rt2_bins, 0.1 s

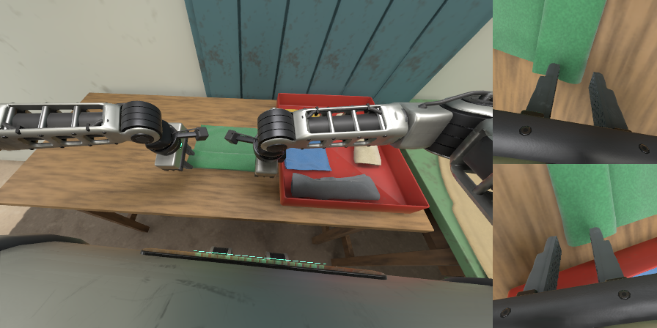R 370 -15 858, 27 6 -96, 96 2 27, 32. L 368 203 858, 26 -5 -96, -96 -3 -26, 33. Base. Head 5 58. Camera 109 6 1271, 53 5 -85, 9 -100 0

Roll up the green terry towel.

0 130 128 125 128 128 128 169 129 128 126 126 125 128 169 128 128 128 128 128
